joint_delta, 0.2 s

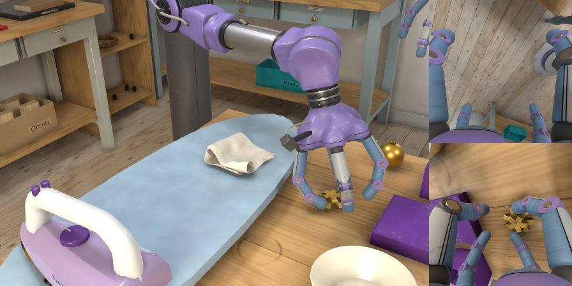R joints 51 1 40 25 -84 -110, 841 -271 33, 34 0 -94, -65 72 -24, 64, tips 0 -40 178, 43 -3 178, -3 43 178, -41 0 178. L joints 54 0 61 116 153 -154, 736 258 194, 0 0 -100, 0 -100 0, 195, tips 0 110 179, 110 0 179, 0 -110 179, -110 0 179. Camera 1244 -911 551, -68 55 -48, 65 76 -4

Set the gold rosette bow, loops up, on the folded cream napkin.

R496500503499502500497t500501500i498503500m503498500r501500500
